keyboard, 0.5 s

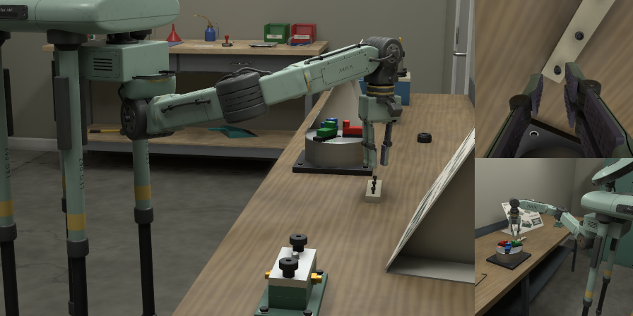R 323 419 1734, -1 100 0, -95 -1 -30, 24. Base. Camera 492, 0 23 97, 100 1 0

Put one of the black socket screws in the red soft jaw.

> a1 f15 s1
